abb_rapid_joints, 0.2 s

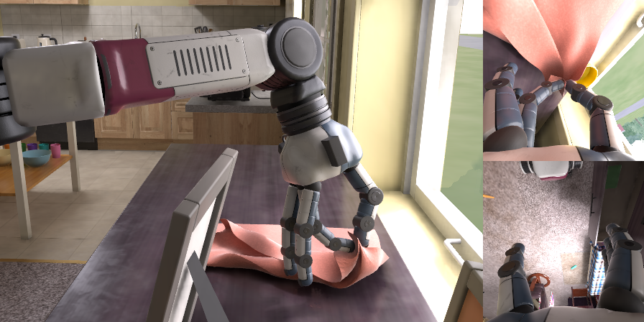R joints 143 -6 53 80 -27 -73 -33, 454 73 1229, 0 0 -100, 0 100 0, 126, tips 0 -75 145, 23 74 147, 0 74 147, -23 74 147. L joints 106 66 -105 56 103 -78 167, 39 938 1121, 11 39 -92, -37 87 32, 0, tips 0 10 143, 23 -78 145, 0 -7 144, -23 -78 145. Torso joints 288. Camera 606 828 1382, -96 -4 -28, -4 100 1
T_ROB_R: MoveAbsJ [143.1,-6.3,52.9,80.2,-26.9,-72.9,-33.2], vmax, fine, tool0;
T_ROB_R: g_MoveTo 126.1;
T_ROB_R: Set_thumb [0.0,-75.3,145.1];
T_ROB_R: Set_index [23.0,73.6,146.7];
T_ROB_R: Set_middle [0.0,73.6,146.7];
T_ROB_R: Set_ring [-23.0,73.6,146.7];
T_ROB_L: MoveAbsJ [106.4,65.7,-104.9,56.2,102.6,-78.3,166.5], vmax, fine, tool0;
T_ROB_L: g_MoveTo 0.0;
T_ROB_L: Set_thumb [0.0,10.1,143.1];
T_ROB_L: Set_index [23.0,-77.7,145.5];
T_ROB_L: Set_middle [0.0,-6.6,143.9];
T_ROB_L: Set_ring [-23.0,-78.0,145.3];
Set_torso [287.8];

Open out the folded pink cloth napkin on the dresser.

T_ROB_L: MoveAbsJ [106.7,65.8,-102.7,55.8,103.3,-76.3,167.8], vmax, fine, tool0;
T_ROB_L: Set_thumb [0.0,-1.8,137.5];
T_ROB_L: Set_index [23.0,-77.6,145.5];
T_ROB_L: Set_middle [0.0,12.0,134.0];
T_ROB_L: Set_ring [-23.0,-78.4,144.8];
